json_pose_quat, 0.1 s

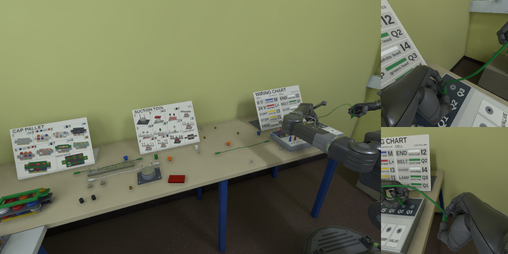R 555 -309 901, 5 64 -77, 100 -7 0, 2, tips 17 34 107, 18 56 108, 6 45 63, -10 43 56, -22 42 50. L 621 -116 844, -25 -49 -84, -87 49 -3, 2, tips 18 -34 106, 20 -56 108, 7 -45 63, -10 -43 56, -22 -42 51. Base. Camera -394 968 1496, 88 -14 -46, -19 -98 -6
{"right": {"position": [0.555, -0.309, 0.901], "rotation": [0.232, -0.689, -0.639, -0.250], "gripper": 0.002, "thumb": [0.017, 0.034, 0.107], "index": [0.018, 0.056, 0.108], "middle": [0.006, 0.045, 0.063], "ring": [-0.010, 0.043, 0.056], "little": [-0.022, 0.042, 0.050]}, "left": {"position": [0.621, -0.116, 0.844], "rotation": [0.241, 0.481, -0.829, 0.155], "gripper": 0.002, "thumb": [0.018, -0.034, 0.106], "index": [0.020, -0.056, 0.108], "middle": [0.007, -0.045, 0.063], "ring": [-0.010, -0.043, 0.056], "little": [-0.022, -0.042, 0.051]}, "base": [0.000, 0.000, 0.000]}

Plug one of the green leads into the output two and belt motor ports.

{"right": {"gripper": 0.000, "thumb": [0.017, 0.037, 0.105], "index": [0.019, 0.049, 0.105], "middle": [0.007, 0.045, 0.063], "ring": [-0.011, 0.044, 0.056], "little": [-0.021, 0.042, 0.051]}, "left": {"position": [0.621, -0.116, 0.841], "gripper": 0.000, "thumb": [0.018, -0.041, 0.102], "index": [0.021, -0.045, 0.101], "little": [-0.021, -0.041, 0.051]}}
